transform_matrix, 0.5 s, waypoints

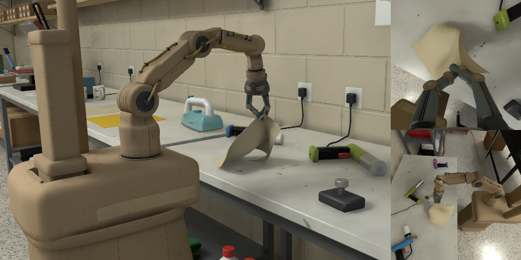R 505 51 173, 20 14 -97, 58 -82 0, 0, tips 0 -1 120, 10 -4 120, -10 10 124. Camera -464 -1129 445, 51 83 -20, 85 -53 -4
matrix: 0.793 0.576 0.198 0.505 0.558 -0.817 0.142 0.051 0.244 -0.003 -0.970 0.173; gripper: 0.000; thumb: 0.000 -0.001 0.120; index: 0.010 -0.004 0.120; middle: -0.010 0.010 0.124

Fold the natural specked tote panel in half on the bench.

matrix: 0.791 0.580 0.195 0.491 0.562 -0.815 0.141 0.054 0.241 -0.002 -0.971 0.220; thumb: 0.000 0.008 0.115; index: 0.010 -0.007 0.118; middle: -0.010 -0.005 0.118
